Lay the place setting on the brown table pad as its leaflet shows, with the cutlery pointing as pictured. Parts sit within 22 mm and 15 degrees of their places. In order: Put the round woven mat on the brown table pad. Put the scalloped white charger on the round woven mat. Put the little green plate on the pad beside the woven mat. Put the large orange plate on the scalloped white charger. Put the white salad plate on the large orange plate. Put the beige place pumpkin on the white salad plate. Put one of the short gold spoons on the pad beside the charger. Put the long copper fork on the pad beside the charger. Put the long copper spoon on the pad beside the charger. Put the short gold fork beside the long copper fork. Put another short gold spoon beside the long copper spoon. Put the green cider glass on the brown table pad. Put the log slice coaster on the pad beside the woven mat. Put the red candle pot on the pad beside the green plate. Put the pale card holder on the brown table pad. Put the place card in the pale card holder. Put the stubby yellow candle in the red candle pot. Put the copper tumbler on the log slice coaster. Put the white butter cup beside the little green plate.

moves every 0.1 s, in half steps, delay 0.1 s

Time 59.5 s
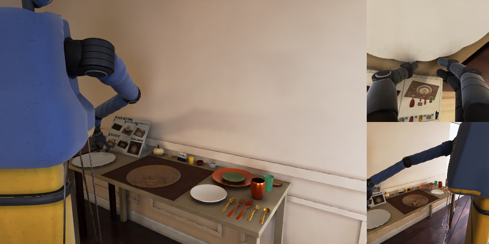C512 R341664737502588548404488525045t500466676i515533678m485533678e424540640

R495498420
R495498432i500499500
R495500446t500500501
R496500460
R497500470
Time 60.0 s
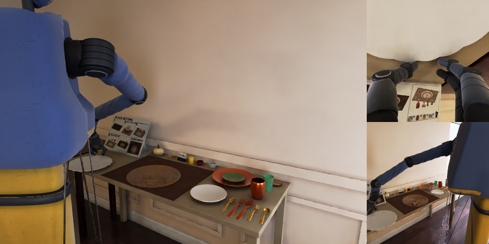C512 R340664719502588548404488525045t500465677i515533678m485533678e431542638

R497498482
hold
hold
Rt500500499
hold
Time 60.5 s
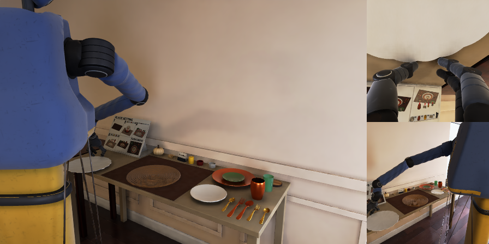C512 R340664717502588547404488525045t500465677i515533678m485533678e432542638

hold
hold
R497476494
R496456488500498498500i500500501e503476508
R495452466501488492500e506468511
R495466440501478484500i500501500e504472510
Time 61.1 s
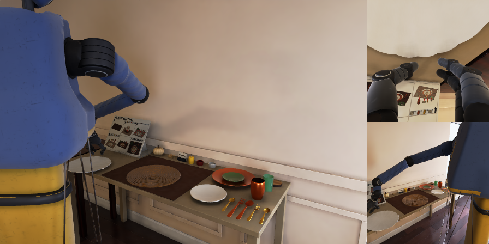C512 R339658714502588548403490522045t500466676i515533679m485533678e434538639

R495480432501472480500i500500499
R496490436500470478500
R494496438500468478500
R495498440502468477500
R494498436502468475500e477484508
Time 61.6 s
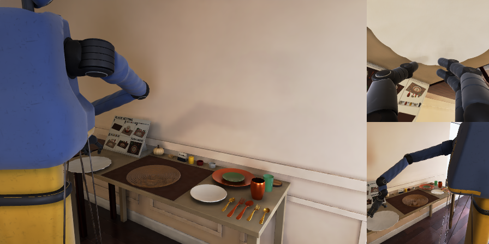C512 R338655697504587550401509493045t500466676i515533678m485533678e433533641

R496498436500468476500e475482508
R494496438500468478500e477482508
R496496438500468478500
R496496438500468478500
R494496438502468477500
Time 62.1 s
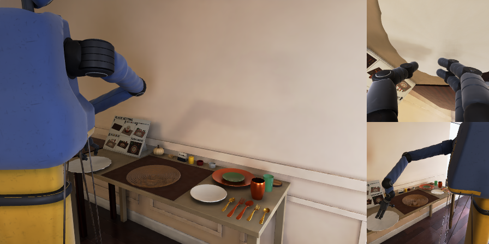C512 R337654680506585552411529464045t500466676i515533678m485533678e428529643

R494496438502468477500
R494498438502470475500e460488506
R496498438500470476500e456486505
R494496436500468478500
R494496438502468477500
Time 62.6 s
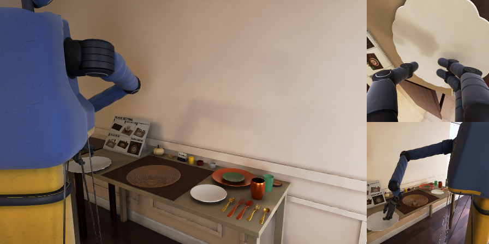C512 R335654664507583556433545441045t500466676i515533678m485533678e419525645

R496498438502468477500
R495498440502470477500
R494498438502468477500e432472503
R494496438502468477500e411454502
R494496438500470478500e421464498
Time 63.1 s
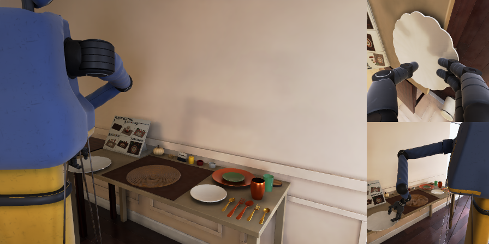C512 R334653649505580560465557426045t500466676i515533678m485533678e402520645

R496502436500470476500e412468494
R499510441500472478500e411476488
R497530458501478484500e439504487
R496550474500484488500e474534488
R497554496e513552492
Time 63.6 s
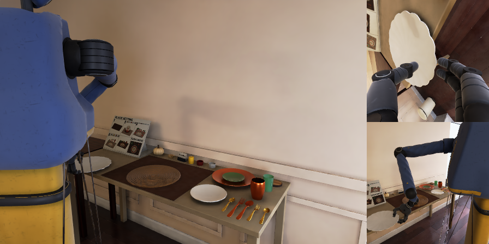C512 R333660636505579561493561421045t500466676i515533678m485533678e384519643

R500546514e532544497
R503526530500500500500e537518504
R502508538e536496508
R500500536e548502509
R499500531e558518505
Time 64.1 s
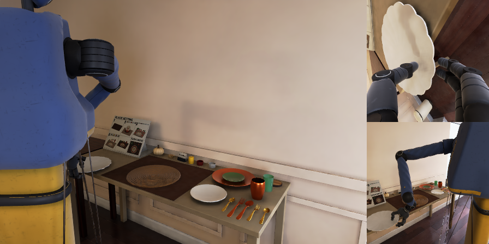C512 R333667644505579561494561421045t500466676i515533678m485533678e392525643

R501500516e543516503
hold
R498496498
R498496498
hold
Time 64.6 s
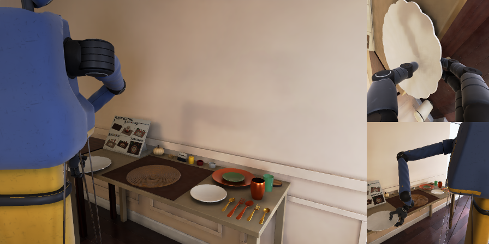C512 R334667647505579561494561421045t500466676i515533678m485533678e397527643

hold
R494498503t500503500i500497500m500496500
R489498508t500504500i500496500m500495500
R491500506t500504500i500496500m500495500
Rt500504500i500496500m500495500
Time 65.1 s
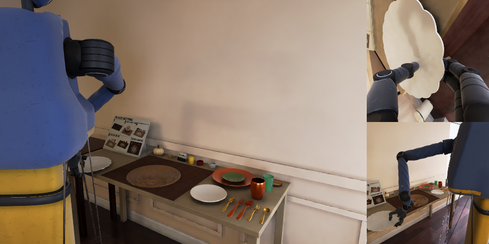C512 R333667648505579561494561421037t500469676i515530678m485528678e397527643

Rt500504500i500496500m500495500
R500498498t500504500i500496500m500495500
Rt500504500i500496500m500495500
R498500498t500504500i500496500m500495500
R498500498t500504500i500496500m500495500
